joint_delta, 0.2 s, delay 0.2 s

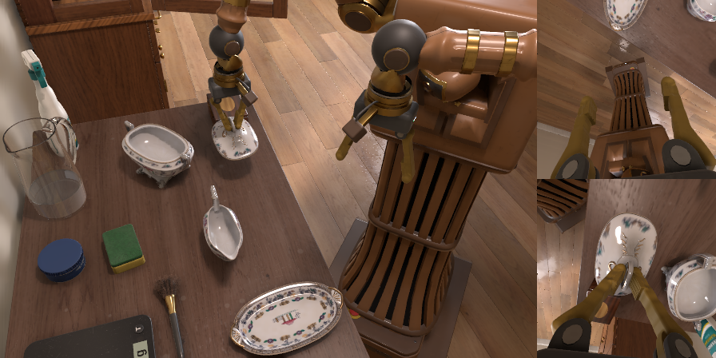R joints 153 22 -34 128 -3 -17 -86, 289 -448 885, 1 0 -100, 75 -66 0, 5. L joints 115 1 81 82 115 86 -102, 424 -72 1031, 0 0 -100, 0 -100 0, 100. Torso joints 355. Camera 1003 46 1542, -63 -35 -70, -48 88 0

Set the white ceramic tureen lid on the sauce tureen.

R568486476462474414423495 L500500500501499499500500
